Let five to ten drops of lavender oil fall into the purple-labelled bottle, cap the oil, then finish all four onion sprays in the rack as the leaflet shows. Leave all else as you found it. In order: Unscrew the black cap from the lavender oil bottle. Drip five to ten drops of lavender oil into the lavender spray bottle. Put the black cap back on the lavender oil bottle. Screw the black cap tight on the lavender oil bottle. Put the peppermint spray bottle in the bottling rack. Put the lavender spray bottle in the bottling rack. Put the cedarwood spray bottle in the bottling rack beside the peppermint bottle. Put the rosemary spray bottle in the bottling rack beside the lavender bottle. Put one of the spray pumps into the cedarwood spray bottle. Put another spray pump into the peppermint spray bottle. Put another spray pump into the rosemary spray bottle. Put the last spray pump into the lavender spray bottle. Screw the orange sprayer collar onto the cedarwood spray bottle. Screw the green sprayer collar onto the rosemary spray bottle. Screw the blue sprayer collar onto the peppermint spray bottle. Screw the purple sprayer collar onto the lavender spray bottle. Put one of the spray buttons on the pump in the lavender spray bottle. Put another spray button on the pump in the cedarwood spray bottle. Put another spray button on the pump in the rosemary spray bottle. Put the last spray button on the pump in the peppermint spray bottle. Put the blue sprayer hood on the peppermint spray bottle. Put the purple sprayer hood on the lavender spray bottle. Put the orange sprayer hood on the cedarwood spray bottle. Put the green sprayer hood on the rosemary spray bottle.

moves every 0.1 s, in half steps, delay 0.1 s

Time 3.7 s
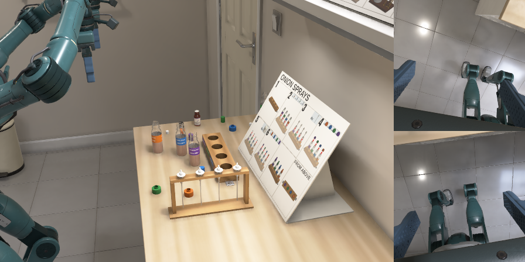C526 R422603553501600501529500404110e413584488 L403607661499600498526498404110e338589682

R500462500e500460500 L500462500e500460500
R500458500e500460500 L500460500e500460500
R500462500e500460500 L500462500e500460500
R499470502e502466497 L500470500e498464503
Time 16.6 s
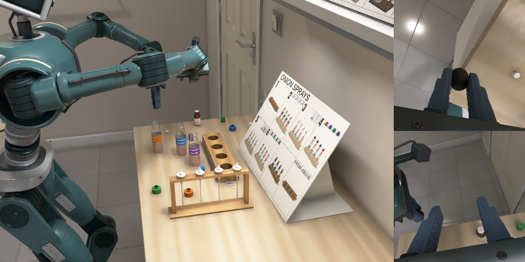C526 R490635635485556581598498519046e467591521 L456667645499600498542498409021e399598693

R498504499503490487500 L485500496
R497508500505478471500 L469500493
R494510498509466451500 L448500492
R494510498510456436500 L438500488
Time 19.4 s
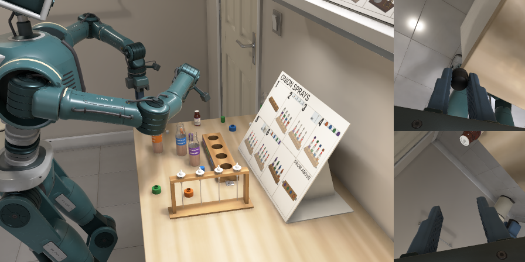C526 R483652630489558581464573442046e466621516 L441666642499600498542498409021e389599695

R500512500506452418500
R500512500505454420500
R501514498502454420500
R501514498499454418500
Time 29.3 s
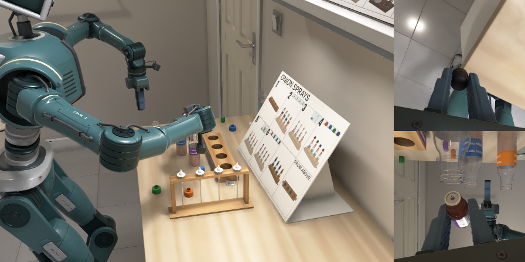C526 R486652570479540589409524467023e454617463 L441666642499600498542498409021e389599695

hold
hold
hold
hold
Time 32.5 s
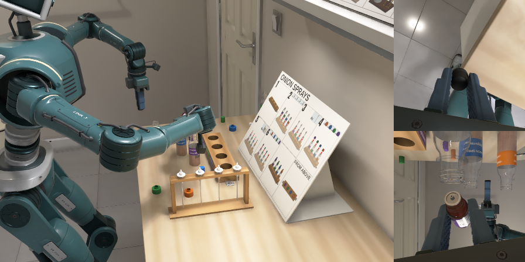C526 R486652570479540589409524467023e454617463 L441666642499600498542498409021e389599695

hold
hold
hold
hold
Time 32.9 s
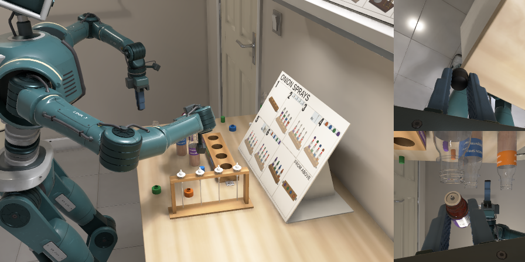C526 R486652570479540589409524467023e454617463 L441666642499600498542498409021e389599695

hold
hold
hold
hold
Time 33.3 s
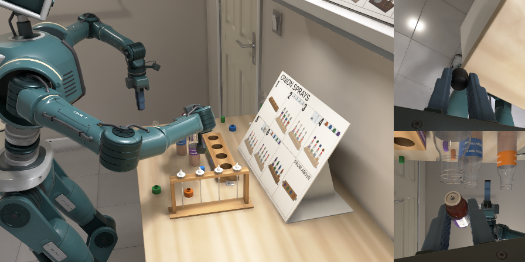C526 R486652570479540589409524467023e454617463 L441666642499600498542498409021e389599695

hold
hold
hold
hold
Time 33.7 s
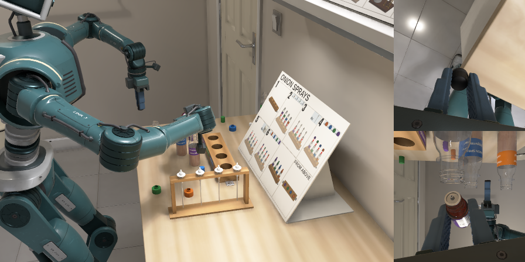C526 R486652570479540589409524467023e454617463 L441666642499600498542498409021e389599695

hold
hold
hold
hold
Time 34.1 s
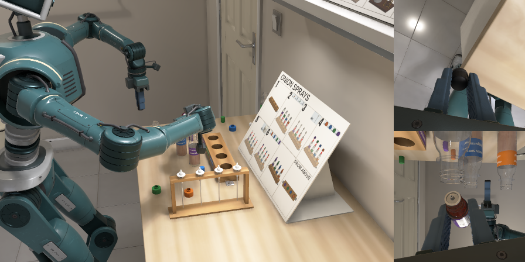C526 R486652570479540589409524467023e454617463 L441666642499600498542498409021e389599695

hold
hold
hold
hold
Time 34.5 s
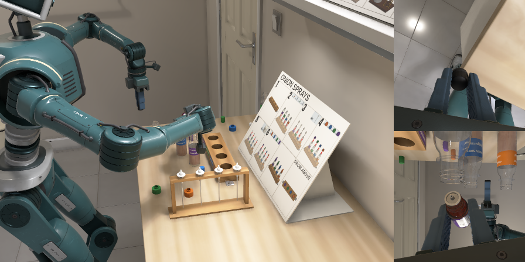C526 R486652570479540589409524467023e454617463 L441666642499600498542498409021e389599695

hold
hold
hold
R497500498502496491500
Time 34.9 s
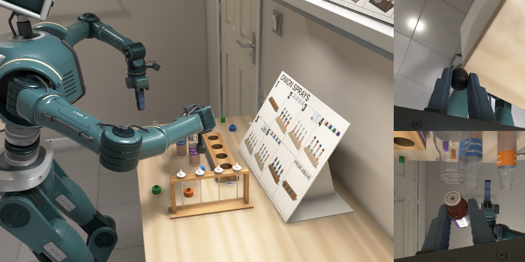C526 R486652570479540589409524467023e454617463 L441666642499600498542498409021e389599695

R494502498504492483500
R493502497506490474500
R493502497508488471500
R493502497508486468500
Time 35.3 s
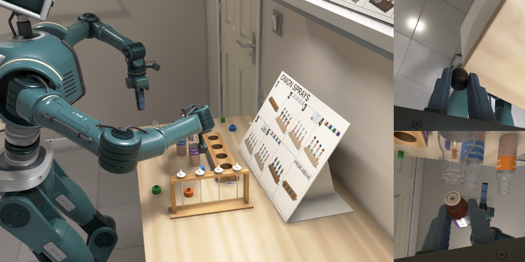C526 R485652570479541589414535464023e453618463 L441666642499600498542498409021e389599695

R493504497508486468500
R493504497508486468500
R493502497508484468500
R494502495508484468500
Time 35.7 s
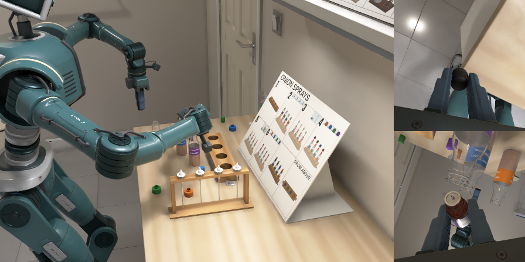C526 R484653569480540589428556459023e452620461 L441666642499600498542498409021e389599695

R495502496508486468500
R494504495508486468500e495500493
R494504495508486468500e495500493
R497504495508486468500e494508495
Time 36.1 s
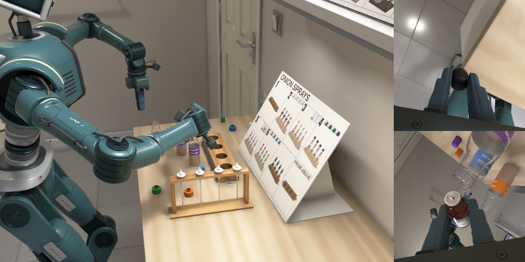C526 R483654568479540589448573456023e450622461 L441666642499600498542498409021e389599695

R495506496508486468500
R497504498508486468500
R498506496508486468500
R498506496508486468500
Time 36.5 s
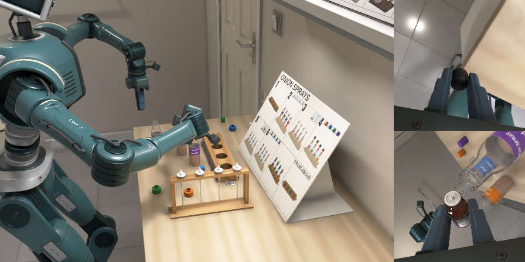C526 R483655568480539590472585456023e449624460 L441666642499600498542498409021e389599695

R497506495507486469500
R498504496506488474500
R500504497505492481500
R500502500503496490500
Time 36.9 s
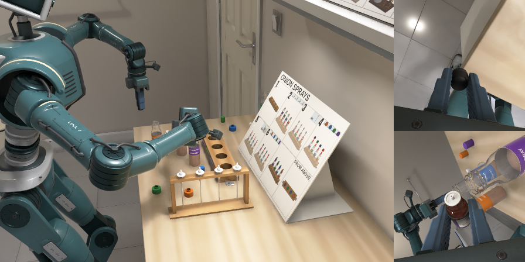C526 R483656567479539590497591459023e448626459 L441666642499600498542498409021e389599695

hold
hold
R500482500500500497500
R502462507499502489500
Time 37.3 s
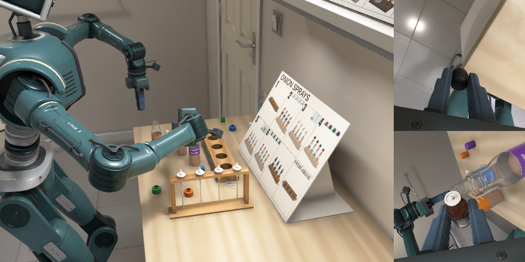C526 R483656567480539590500592460023e448626459 L441666642499600498542498409021e389599695

R508454529497504475500
R509462556496506463500e528466520
R512482584493508454500
R518504599490510448500
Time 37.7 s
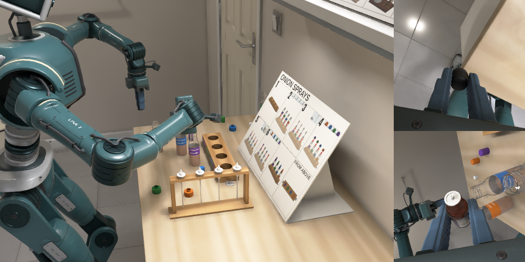C526 R485648573488543589514590458023e451622461 L441666642499600498542498409021e389599695

R522520607488508447500
R525526607486506450500
R522530604483506451500
R520530603482506449500
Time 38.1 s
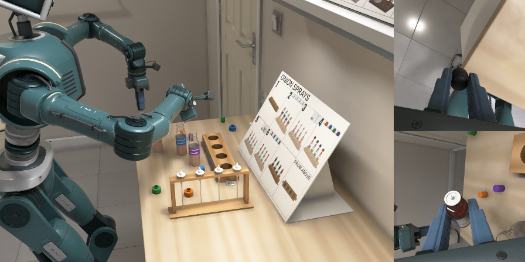C526 R489650594510551586542576450023e462615476 L441666642499600498542498409021e389599695

R521530601479506450500
R523530600477506451500
R524532596475506452500
R522538591471506453500
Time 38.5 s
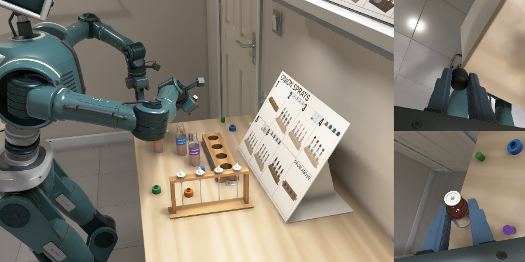C526 R493655615531555577563549440023e467617499 L441666642499600498542498409021e389599695

R517540575473506460500
R512536553478504470500
R508532532483502479500
R505528522488502486500
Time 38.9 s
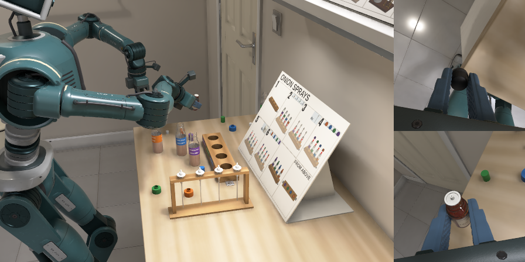C526 R497662631549556566571518432023e466619522 L441666642499600498542498409021e389599695

R505526517492502491500
R504528514493502492500
R503530510493500492500
R504530508493500492500
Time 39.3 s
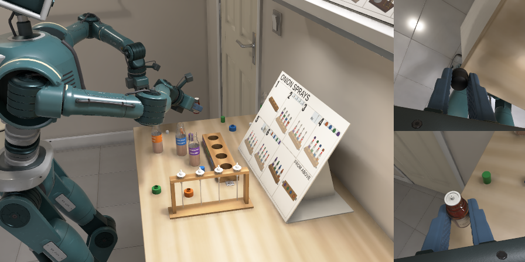C526 R497667635555556562572507431023e463621529 L441666642499600498542498409021e389599695

R502530507492500494500
R501530506494502495500
R499530502497502495500
R501530498
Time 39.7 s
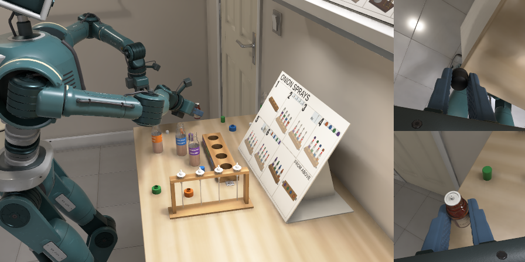C526 R498673637557557559572500430023e461624533 L441666642499600498542498409021e389599695

R500528500498500499500
R499526502
R499518502
hold
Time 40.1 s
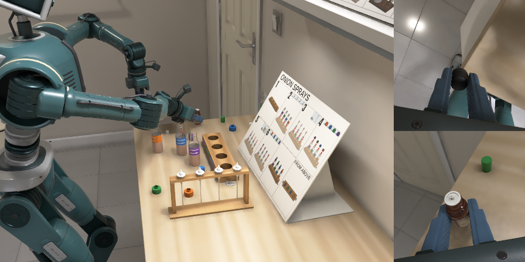C526 R498679637559556558571498430023e459627535 L441666642499600498542498409021e389599695

hold
L518498507500490500500
L542496515500478500500
L570490525500458500500
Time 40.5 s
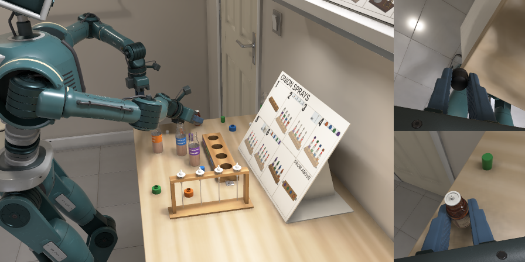C526 R498680637559556558571498430023e459627535 L443666643499600498544498410021e389599695

L590484528500440500500e551488484
L598482525500424500500e560486479
L597484516501414498500e564486474
L597484503501410498500
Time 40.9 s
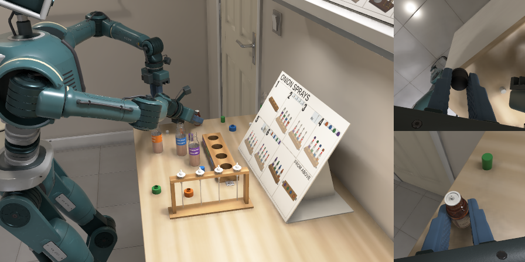C526 R498680637559556558571498430023e459627535 L460663648500600497576499435021e399597692

L600480487501410498500
L600480467501412498500
L597480452500416497500
L585492445500424497500
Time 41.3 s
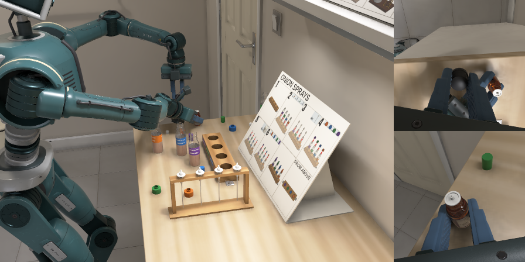C526 R498680637559556558571498430023e459627535 L480660647501600499600499494021e415595684

L571508449500434500500
L545526467500458500500
L520534485500480497500e517506482
L504524498e507504495
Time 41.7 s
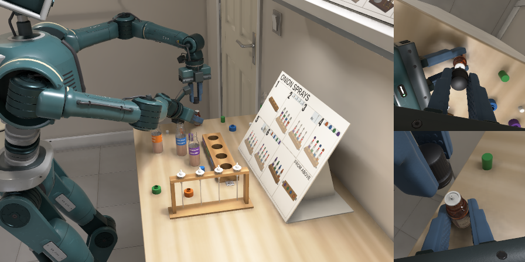C526 R498680637559556559571498430023e459627535 L495660638501600499592499539021e429597672

L500508500500500500500
hold
hold
L500502500
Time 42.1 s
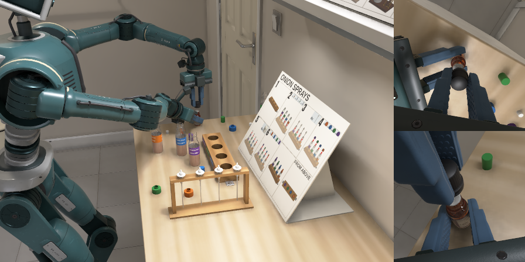C526 R498680637559556558571498430023e459628535 L495663637502600499591498541021e430597672

L499506502
L498512503
L496514502
L497514500
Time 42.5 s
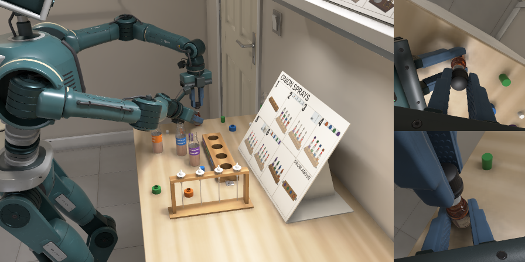C526 R498680637559556558571498430023e459628535 L495665638502600499591498541021e429598672

L499514502
L499514502
L499512502
L499512502
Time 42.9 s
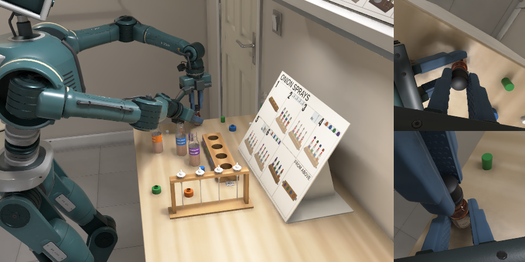C526 R498680637559556558571498430023e459628535 L494667638502600499591498541021e429599672

L499514502
L499514502
L499514502
L499512502
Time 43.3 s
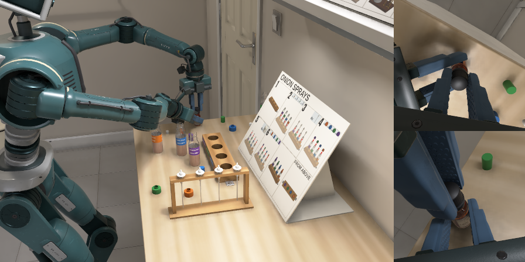C526 R498680637559556558571498430023e459628535 L494670638503600499591498541021e429600672

R500500500500500500500 L500500500500500500500
hold
hold
hold
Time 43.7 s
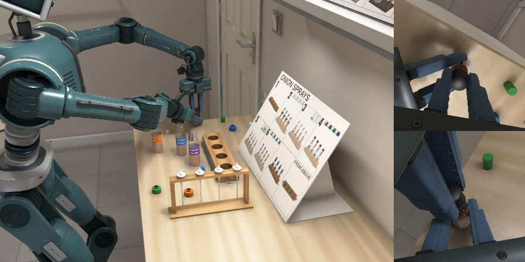C526 R497680637559556559572498430023e459627535 L494670638503600499591498541021e429600672

hold
hold
L499500502500536500500
L499500502500572500500
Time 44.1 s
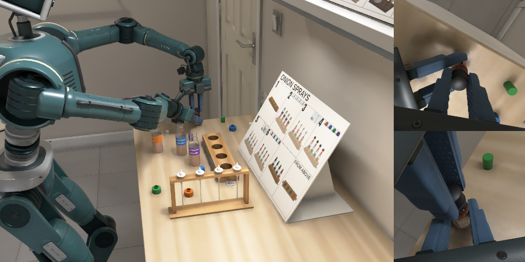C526 R497680637559556559572498430023e459627535 L494670638503600499591498541021e429600672

L500500500500596500500
L500500500502606501500
L500500500502610501500
L499500502500610500500
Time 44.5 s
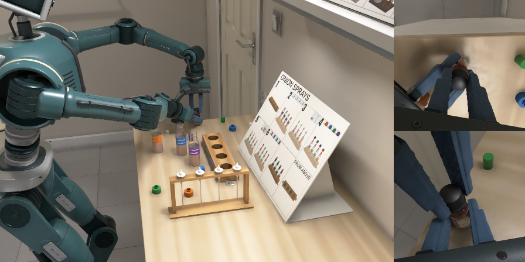C526 R497680637559556559572498430023e459627535 L495670637502600498598498480021e429601672

L499500502499610502500
L499500502500612500500e502494501
L499500502500612500500
L497500500502610501500
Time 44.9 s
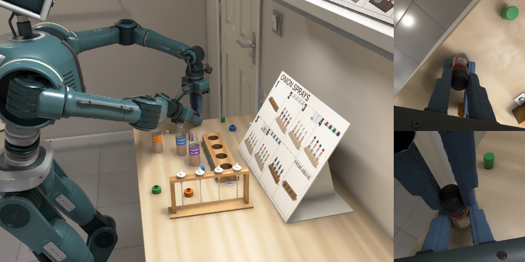C526 R497680637558556559572498430023e459627535 L495670636500600497554497416021e429601673

L496500502502602501500
L498500503502588501515
L498500503502554501509
hold
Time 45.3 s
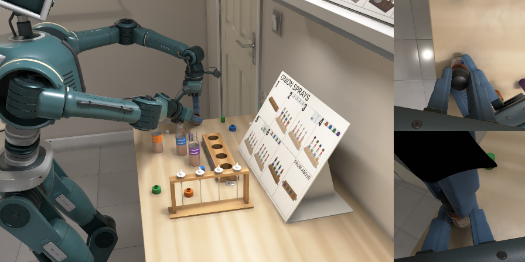C526 R497680637559556559572498430023e459627535 L494670636499600498485498401025e429602673

L501498498500504500500
L501500498499494502500
L501500498499462502500
L500500500500428500500
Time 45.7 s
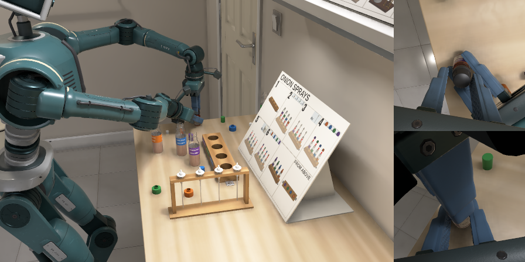C526 R498680637559556559572498430023e459627535 L494670636498600498477498403030e429602673

L500500500501402498500
L500500500500392500500
L500500500500386500500e503492500
L500500500500384500500
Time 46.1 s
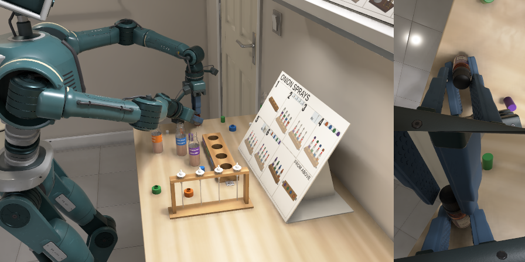C526 R498680637559556559572498430023e459627535 L494670636499600498539498408030e429602673

L500500500500384500500
L500500500500384500500
L500500500500384500500
L500500500500386500500
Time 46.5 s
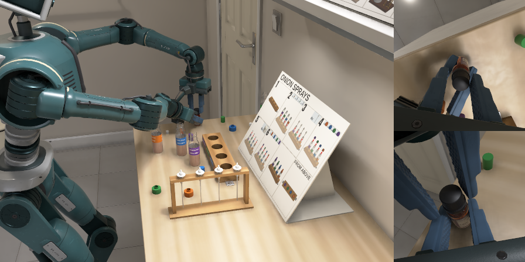C526 R497680637559556559572498430023e459627535 L495670637501600498594498467030e429601672

L500500500500386500500e502496501
L500500500500384500500
L500500500500384500500
L500500500500384500500
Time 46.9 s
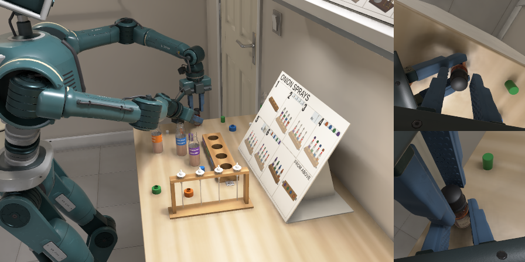C526 R498680637559556559572498430023e459627535 L494670638502600500588498547030e429601672

Re500502500 L500500500500384500500e500492500
L500500500500386500500
L500500500500386500500
L500500500500386500500
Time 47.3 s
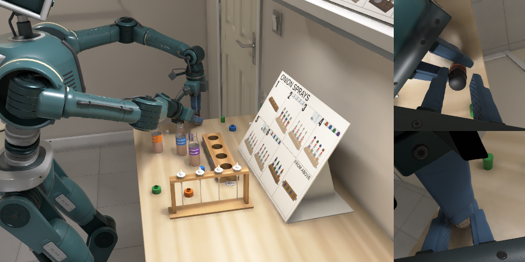C526 R497680637559556559572498430023e459628535 L493670638502600501525498597030e429600672

L500500500500384500500
L501498498500384500500
L501500498500386500500
L500500500500388500500e502490497
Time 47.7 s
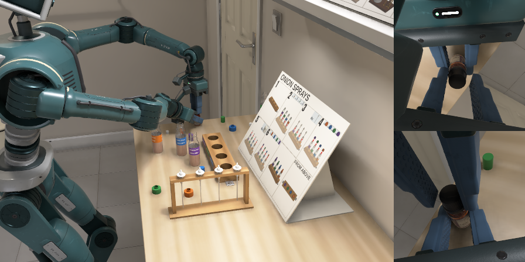C526 R497680637559556559572498430023e459628535 L493670638500600502445498583030e429600672

L500502500500394500500
L500500500502408501470
L500500500502442501500
L499500502500478500500
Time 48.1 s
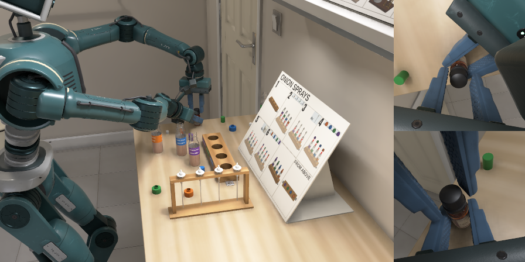C526 R497680637559556559572498430023e459628534 L493670637499600502403498524027e430598672

hold
L499500502500508500500
L500500500500540500500
L500500500500578500500
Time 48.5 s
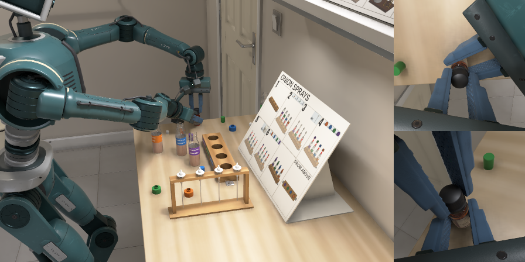C526 R497680637559556559572498431023e459628535 L493670637499600502401498516021e430598672

L498500499500604500500
L498500499500618500500
L497500500502624501500
L499500502502626501500e501496498
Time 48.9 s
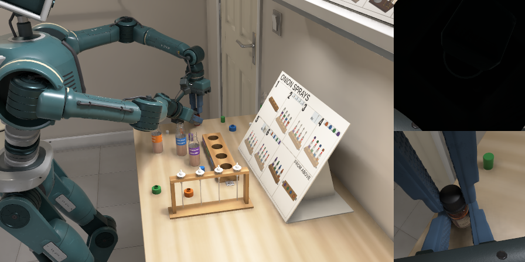C526 R497680637559556559572498430023e459628535 L493670637500600502432499573021e429600672

L499500502500624500500
L499500502500624500500
L499502502502624501500
L499500502502624501500
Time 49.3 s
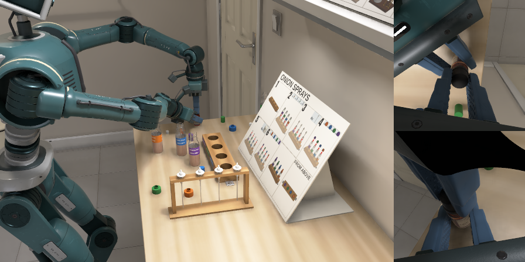C526 R497680638558556559572498431023e459627535 L493670638503600501514498599021e429600672

L498500503502624501500
L498500503502624501500
L499500504502624501500
L499500504502624501500
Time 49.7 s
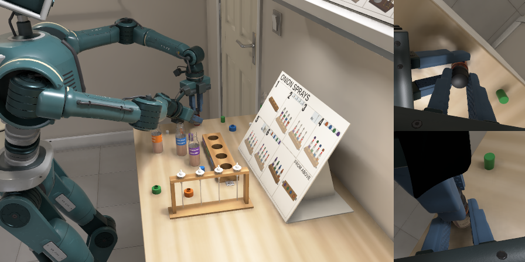C526 R497680638558556559572498431023e459628535 L494671637503600499586498551021e429601672

L499500504502624501500e502496501
L499498504502624501500
L501498506502624501500
L501498506501624498500
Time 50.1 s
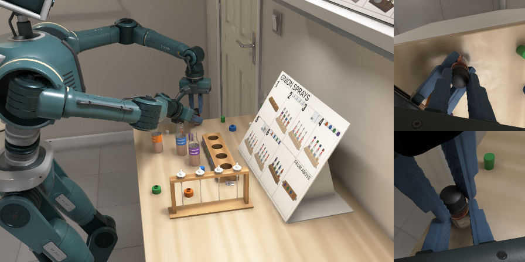C526 R497680638558556559572498430023e459628535 L495671637501600497590498455021e429601672

L501498506501624498500
L499498504503622500500
L500498503503614500500
L500498503502600501500e501496498
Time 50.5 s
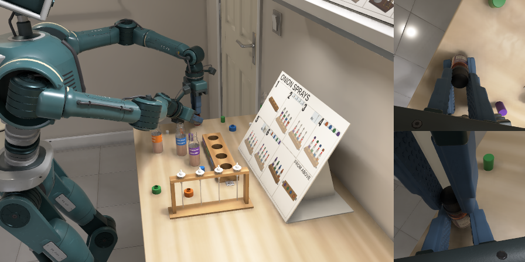C526 R497680638559556558572498430023e459628535 L494671636499600497534497406021e429602673

L500498503500564500500
hold
hold
hold
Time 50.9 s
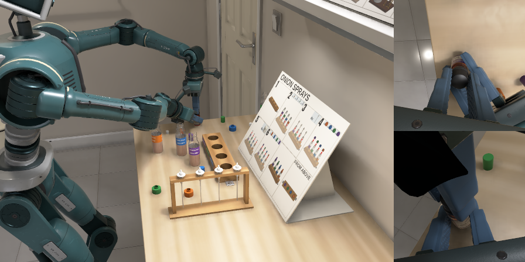C526 R497680637559556558571498430023e459628535 L494671636498600498487497401021e429602673

R501502498500498500523 L502498504503502500515
R500502497 L500498503503502500513
hold
hold
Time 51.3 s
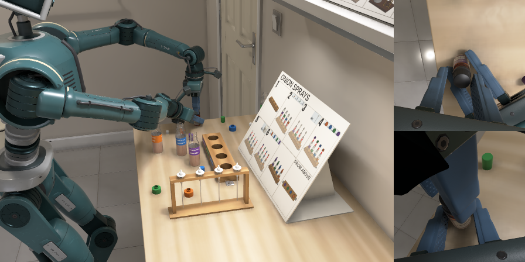C526 R498680637559556558572498430035e459628535 L494670636498600499486498401035e429602672

hold
hold
L500490500
L500470500
